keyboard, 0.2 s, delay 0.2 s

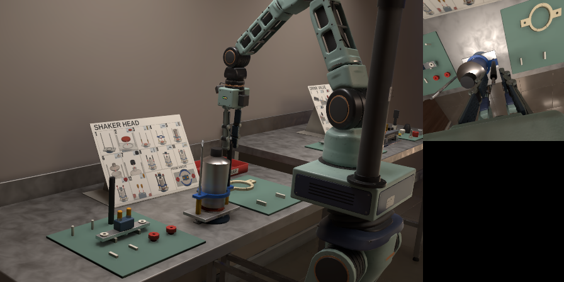R 88 379 1678, 0 100 0, 64 0 77, 34. Base. Camera 619, 1 22 98, 100 -7 0

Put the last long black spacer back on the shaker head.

> a14 r23 s5
